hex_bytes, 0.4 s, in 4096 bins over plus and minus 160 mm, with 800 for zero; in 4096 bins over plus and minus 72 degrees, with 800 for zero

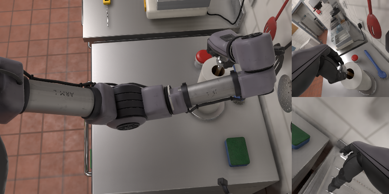R 299 999 93, 0 100 0, 100 0 8, 96, tips 15 -12 123, 26 105 124, 5 106 125, -16 106 122, -40 102 103. L 218 760 483, -1 100 0, 27 0 -96, 25, tips 15 -25 124, 22 -64 126, 5 -65 125, -12 -43 56, -28 -40 51. Camera 1983, -1 90 43, 100 1 0

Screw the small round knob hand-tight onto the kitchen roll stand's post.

8008008008008008000008008008008008008008008008008008008008008008007FE804895800800800E5B800800800800800800800800800800800800800800800
